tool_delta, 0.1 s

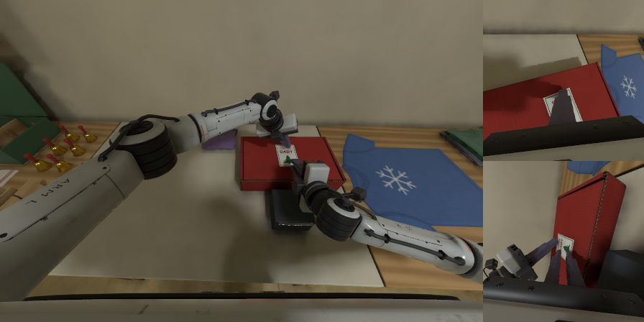R 181 425 342, 0 47 88, -1 88 -47, 13. L 185 452 470, 49 82 29, 87 -44 -22, 0. Base. Head 0 50. Camera 549, 0 76 64, 100 0 0

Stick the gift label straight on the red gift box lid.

R500499495500500500500 L499498503501500500500 B500500500 E500500
